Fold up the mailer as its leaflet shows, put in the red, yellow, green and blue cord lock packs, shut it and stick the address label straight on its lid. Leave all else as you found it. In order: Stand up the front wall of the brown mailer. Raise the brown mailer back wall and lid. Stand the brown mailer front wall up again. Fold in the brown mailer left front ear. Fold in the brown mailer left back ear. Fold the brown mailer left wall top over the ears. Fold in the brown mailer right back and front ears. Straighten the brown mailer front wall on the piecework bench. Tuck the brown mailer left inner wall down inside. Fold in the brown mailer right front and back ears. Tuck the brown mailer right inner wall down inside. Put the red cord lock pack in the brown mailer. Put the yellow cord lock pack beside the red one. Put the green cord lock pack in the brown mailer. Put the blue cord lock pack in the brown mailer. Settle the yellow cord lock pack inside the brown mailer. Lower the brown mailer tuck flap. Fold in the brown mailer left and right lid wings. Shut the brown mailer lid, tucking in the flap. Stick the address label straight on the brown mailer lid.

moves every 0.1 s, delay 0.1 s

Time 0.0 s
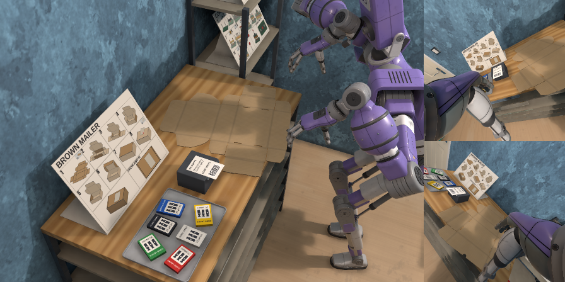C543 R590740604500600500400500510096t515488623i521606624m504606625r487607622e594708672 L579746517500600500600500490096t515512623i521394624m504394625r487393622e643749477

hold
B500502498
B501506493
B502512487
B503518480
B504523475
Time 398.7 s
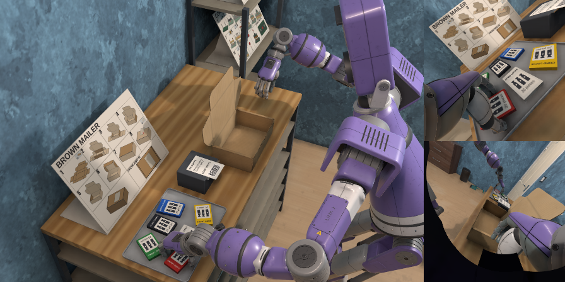C543 R558776618496600494447493416034t515522624i521571625m504571625r487572622e634755621 L479807450500600501580500439068t515495624i521412625m504412625r488411622e561740401

L500500500500500500500
hold
hold
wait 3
L500500500499501500500t500495500i500505500m500505500r500504500
L501499500
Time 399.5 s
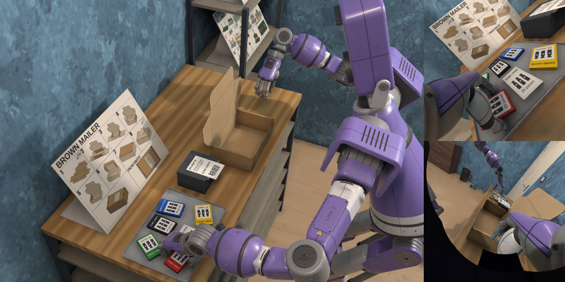C543 R558776618496600494447493416034t515522624i521571625m504571625r487572622e634755621 L479807450500600501580500439068t515495624i521412625m504412625r488411622e561740401

Lt500495500i500505500m500505500r500504500
Lt500496500i500505500m500505500r500505500
Lt500496500i500505500m500505500
Lt500496500i500505500m500505500r500505500
Lt500499500i500501500m501500500r500506500
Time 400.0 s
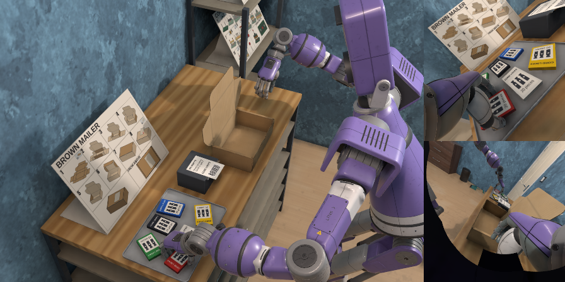C543 R558776618496600494447493416034t515522624i521571625m504571625r487572622e634755621 L479806450500600500579500439054t515489624i521420625m504420625r488419622e561740401

Lt500493500i500503500m500501500
Lt501485498i500506499m500503499r500502499
Lt501481498i499509499m500505499r500503499
Lr500503499
Lt500482498i500511499m500506499
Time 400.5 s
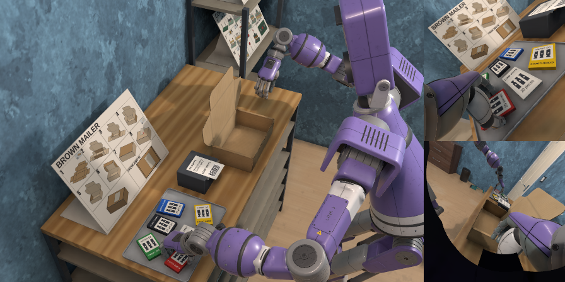C543 R558776618496600494447493416034t515522624i521571625m504571625r487572622e634755621 L479806450500600500579500439051t516487624i521421625m504421625r488421622e561740401

hold
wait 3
L500497501
L500494501
L500491500t499481497
L500489499
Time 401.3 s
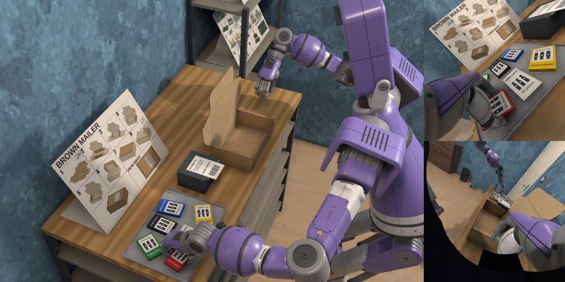C543 R558776618496600494447493416034t515522624i521571625m504571625r487572622e634755621 L479805450500600500579500439051t516487625i521421625m504421625r487422621e561739401

L500486500
L499483501
L500479500
L501478499
L500485499
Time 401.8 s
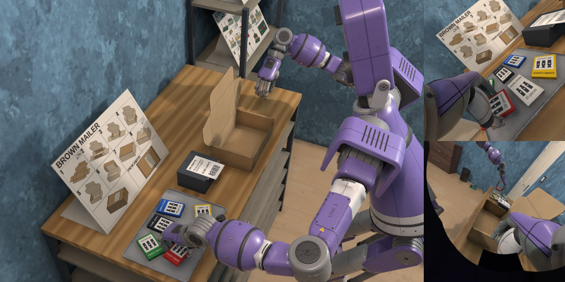C543 R558776618496600494447493416034t515522624i521571625m504571625r487572622e634755621 L479795450500600499579500439050t515487625i521422625m504421625r487422621e561734399

hold
hold
hold
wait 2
L510496517500498500500
L520491533500497500500
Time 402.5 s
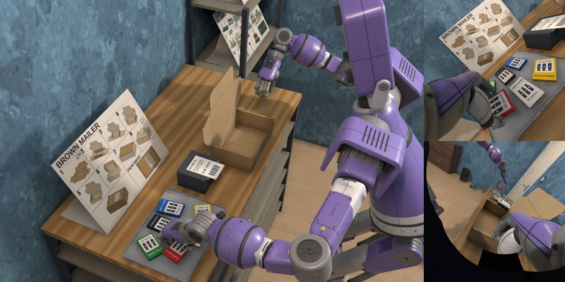C543 R558776618496600494447493416034t515522624i521571625m504571625r487572622e634755621 L479793450500600500579500439050t515487625i521422625m504421625r487422621e561732399

L523488538500497500500
L522488538500496500500
L523489539500496500500
L522490537500497499500
L521491537501497499500
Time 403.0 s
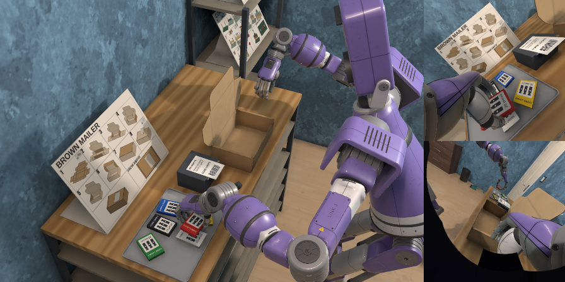C543 R558776618496600495447493416034t515522624i521571625m504571625r487572622e634755621 L492787471500600499583500445050t515487625i521422625m504421625r487422621e560734400

L522491539500497500500
L523490538500497500500
L523488538500496500500
L522489539500497500500
L521491540500497499500
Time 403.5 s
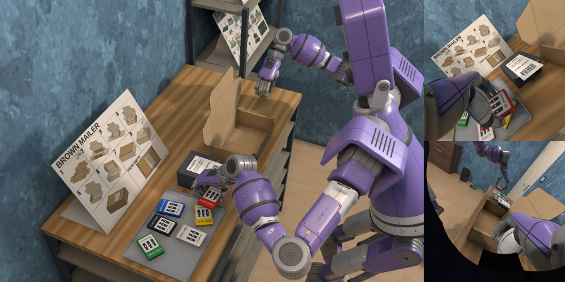C543 R558776618496600495447494416034t515522624i521571625m504571625r487572622e634755621 L504781492500600500587500451050t515487625i521422625m504421625r487422621e553748410

L522493541500497499500
L521495541500498500500
L520497542500498500500
L519498545500498500500
L518499545499498500500e487510551
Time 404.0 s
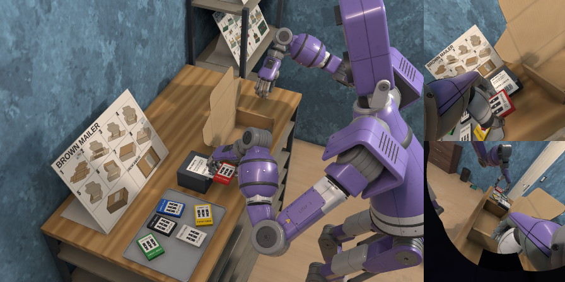C543 R558776617497600495447494416034t515522624i521571625m504571625r487572622e634755621 L515778513500600500589500455050t515487625i521422625m504421625r487422621e543761434

L518500546500498500500
L517501545500498500500
L517502544500498500500
L515502542
L514502541
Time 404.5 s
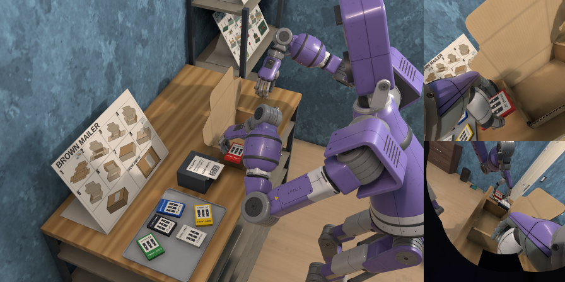C543 R558776618497600495447494416034t515522624i521571625m504571625r487572622e634754621 L524778538501600499591499459050t515487625i521422625m504421625r487422621e539765462

L514503542500499500500e503498541
L514505542e500491537
L514505542e495482533
L513504541501500500500e493474532
L513503541e495471532
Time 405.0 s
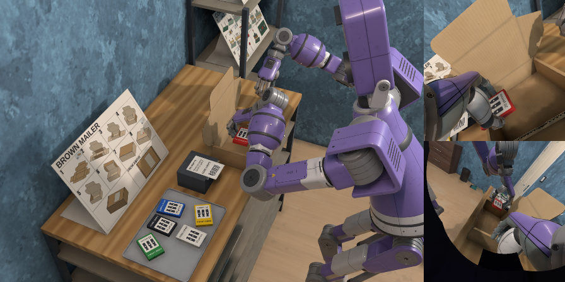C543 R558776618497600495447494416034t515522624i521571625m504571625r487572622e634755621 L532780564500600499592499460050t515487624i521422625m504421625r487422621e539761484

L513504541501499500500e501476534
L512507537
L511510532e511492527
L508513524e506490518
L504517517e503491512
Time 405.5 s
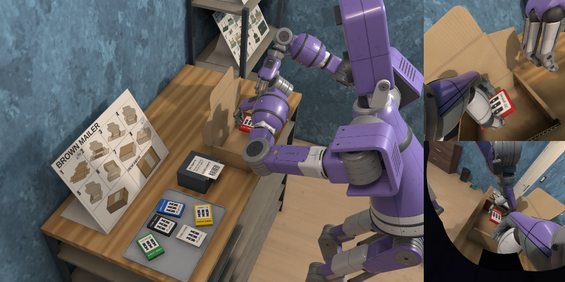C543 R558776618496600495447493416034t515522624i521571625m504571625r487572622e634755621 L538784583500600499592499461050t515487624i521422625m504421625r487422621e541751502

L501521510e501494506
L500521507e500495503
L500521505e500497503
L499521503
L499518502
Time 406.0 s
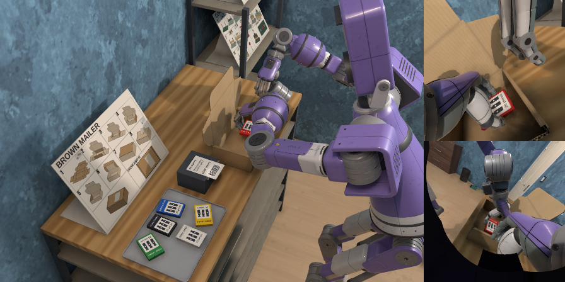C543 R558776618497600494447493416034t515522624i521571625m504571625r487572622e634755621 L539796589500600499592499461050t515487624i521422625m504421625r487422621e542747506

L499516501
L500514501t499481497r501502500
L501512501
L501512500
L500511499e501502500
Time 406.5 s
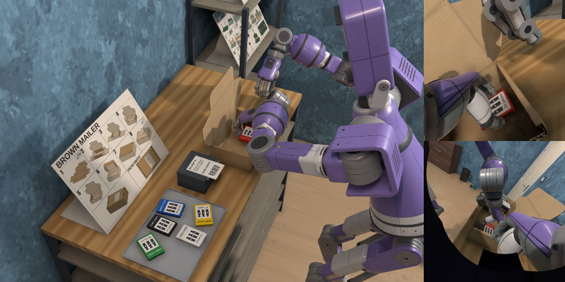C543 R558776618496600494447493416034t515522624i521571625m504571625r487572622e634755621 L539803590500600499592499461050t514487624i521422625m504421625r488421622e544751506

L499507499
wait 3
Lt500491499i499505499m500503499r500501500
Lt500501500i500501500m500501500r500501500
Li500499500m500499500r500499500
Lt500501500i500498500m500498500r500498500
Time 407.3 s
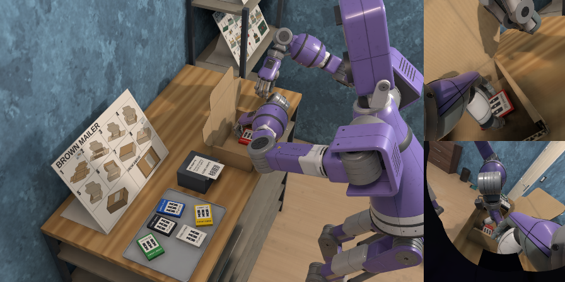C543 R558776618496600494447493416034t515522624i521571625m504571625r487572622e634755621 L539807590500600499592500461052t514488624i521421625m504421625r488421622e544752506

Lt500501500i500497500m500497500r500497500
Lt500502500i500497500m500497500r500497500
Lt500506500i500492500m500493500r500492500
Lt501505500
Li500496500
hold
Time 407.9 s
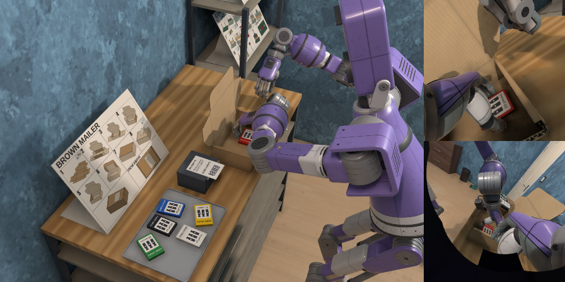C543 R558776618496600494447493416034t515522624i521571625m504571625r487572622e634755621 L539806590500600499592500461066t514494625i521413626m504413625r488413622e544752506

Lm500499500
hold
L500496500
L500489500
L499483500
L499481499
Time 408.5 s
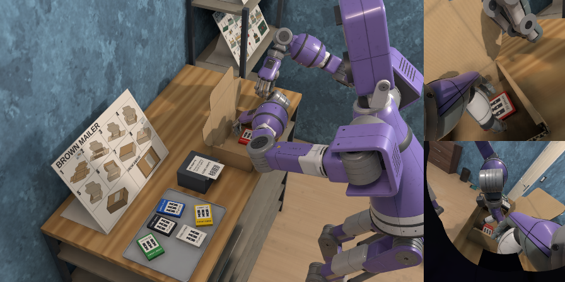C543 R558776618496600494447493416034t515522624i521571625m504571625r487572622e634755621 L539803590500600500592500461068t515495624i521412625m504412625r488411622e544751506

L499477497
L500471496e491484499
L500469492500499500500e487475497
L498471487
L496476480e486485486
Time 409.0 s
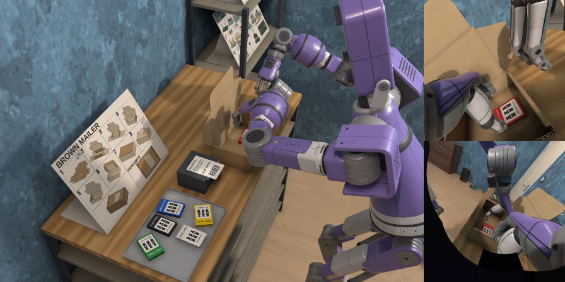C543 R558776618496600494447493416034t515522624i521571625m504571625r487572622e634755621 L539790587500600500592500461068t515495624i521412626m504412625r488411622e539743505

L493482472499499499500
L489488466499497500500
L487493460500497500500
L486496458500497499500e485499462
L485497458499497499500
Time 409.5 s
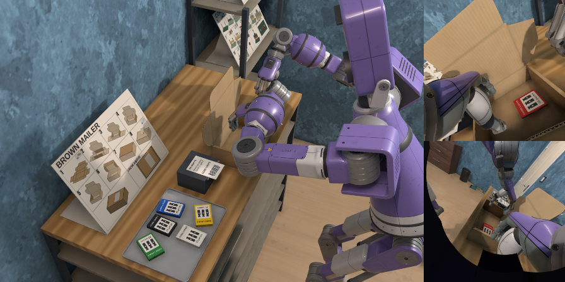C543 R558776618496600494447493416034t515522624i521571625m504571625r487572622e634754621 L534781571500600500593500464068t515495624i521412626m504412625r488411622e531739491

L485497458499497500500
L487497460499497500500
L488497460499497500500e494496461
L487497459500497500500
L486498460500496500500
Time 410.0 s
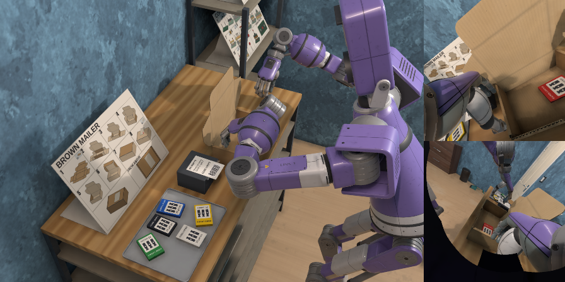C543 R558776618496600494447493416034t515522624i521571625m504571625r487572622e634754621 L526779546500600500595500470068t515495624i521412625m504412625r488411622e526739469

L484499460499495499500
L482499461499494499500e503493461
L481500462500493500500
L482500462500493500500
L484501462499493500500
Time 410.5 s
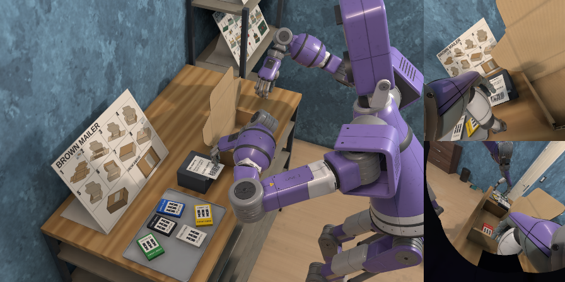C543 R558776618496600494447493416034t515522624i521571625m504571625r487572622e634754621 L517778524501600500598500481068t515495624i521412626m504412625r488411622e527736447

L484502463499493500500
L482504465500493500500e511493468
L481508467500493500500
L481511472500493500500
L480515476500492500500
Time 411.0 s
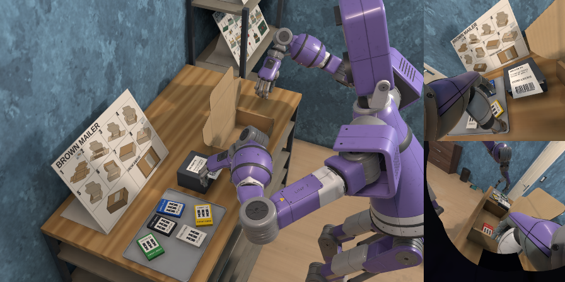C543 R558776617496600494447493416034t515522624i521571625m504571625r487572622e634755621 L508781506501600500600499493068t515495624i521412626m504412625r488411622e533734428

L480518479500492500500
L482519480500493500500
L485519483500493501500
L489519487500494501500
L493518492
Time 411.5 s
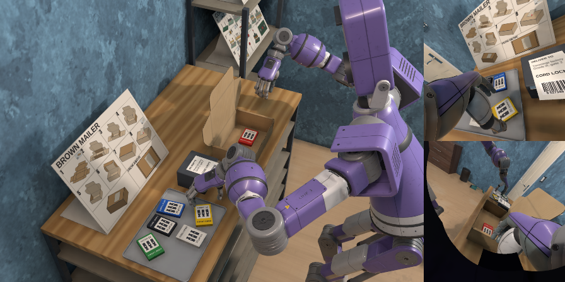C543 R558776618496600494447493416034t515522624i521571625m504571625r487572622e634755621 L498791494501600500600499508068t515495624i521412625m504412625r488411622e538736422

L496518496500499500500
L499517498
L501516500
L501516501
L501512501
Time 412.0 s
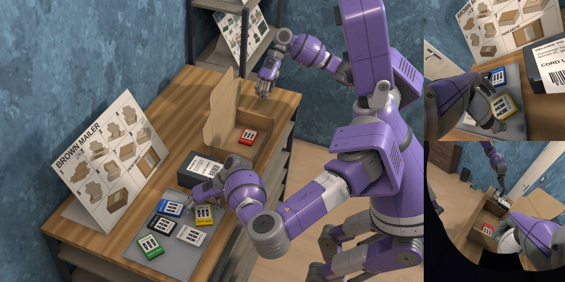C543 R558776618496600494447493416034t515522624i521571625m504571625r487572622e634755621 L497801492501600500600499510068t515495624i521412626m504412625r488411622e539739421

hold
hold
L500500500
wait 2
L500502500
L500504500
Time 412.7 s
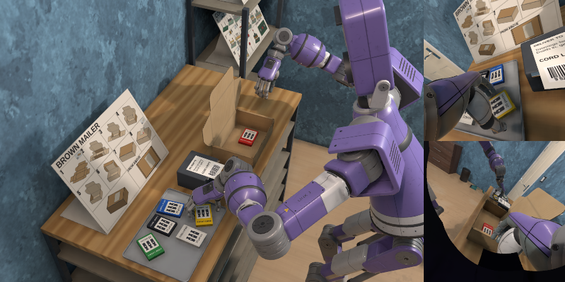C543 R558776618496600494447493416034t515522624i521571625m504571625r487572622e634755621 L497803492501600500600499510068t515495624i521412626m504412625r488411622e539741422

L499505500
L499506500
L499506500
L499505500
L500503500
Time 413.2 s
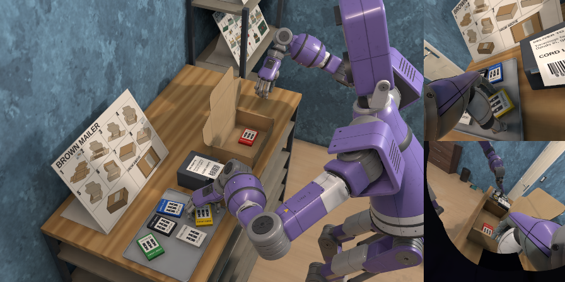C543 R558776618496600494447493416034t515522624i521571625m504571625r487572622e634755621 L496806492501600500600499510068t515495624i521412626m504412625r488411622e539742422

hold
hold
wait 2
Lt500495500i500505500m500505500r500505500
hold
Lt500495500i500504500m500505500r500505500
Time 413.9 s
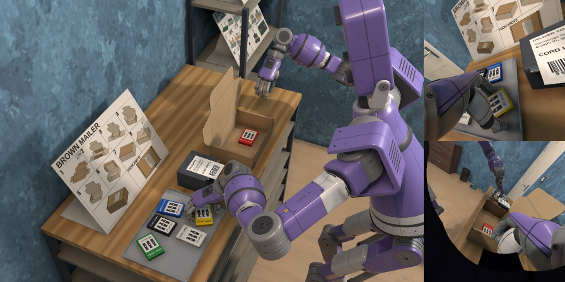C543 R558776618496600494447493416034t515522624i521571625m504571625r487572622e634755621 L496806492501600500600499510063t515493624i521415626m504414625r488414622e540742422

Lt500496500i500505500m500505500r500505500
Lt500496500i500505500m500505500r500505500
Lt500496500i500505500m500505500r499505500
Lt500501500i500501500m500505500r499505500
Lt500496500i500502500m500501500
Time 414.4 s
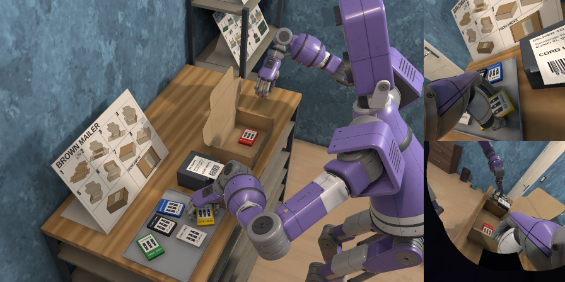C543 R558776618496600494447493416034t515522624i521571625m504571625r487572622e634755621 L496806492501600500600499510053t515489625i521421626m504421625r487421622e540742422

Lt500488499i500505499m500501499r500501500
Lt500480498i500509499m500502499r501502499
Lm500503499
Lt500481497i500511498m500506499
Lr500502500
hold
